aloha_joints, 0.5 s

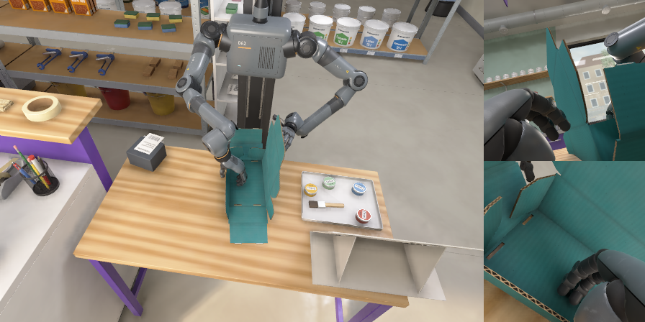R joints 58 23 -46 67 75 -81 -53, 629 -37 826, 2 -21 -98, -9 97 -21, 50, tips 17 13 123, 27 80 125, 6 80 125, -16 80 121. L joints 7 67 -64 114 -87 -56 159, 458 132 850, 76 -44 -48, -60 -16 -79, 60, tips 17 -8 123, 27 -85 124, 6 -85 124, -16 -85 121. Torso joints 611. Base. Camera 1391 76 1752, -68 -6 -73, -13 99 3
[0.129, 1.171, -1.125, 1.986, -1.521, -0.983, 2.778, 0.62, 0.017, -0.008, 0.123, 0.027, -0.085, 0.124, 0.006, -0.085, 0.124, -0.016, -0.085, 0.121, 1.014, 0.402, -0.794, 1.166, 1.313, -1.417, -0.929, 0.52, 0.017, 0.013, 0.123, 0.027, 0.080, 0.125, 0.006, 0.080, 0.125, -0.016, 0.080, 0.121, 0.611, 0.000, 0.000, 0.000]

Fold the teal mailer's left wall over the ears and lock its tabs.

[0.015, 1.015, -1.166, 1.957, -1.728, -1.264, 2.560, 0.62, 0.017, -0.009, 0.123, 0.027, -0.085, 0.124, 0.006, -0.085, 0.124, -0.016, -0.085, 0.121, 1.015, 0.396, -0.803, 1.152, 1.306, -1.412, -0.932, 0.54, 0.017, 0.013, 0.124, 0.027, 0.085, 0.125, 0.006, 0.080, 0.124, -0.016, 0.081, 0.121, 0.611, 0.000, 0.000, 0.000]
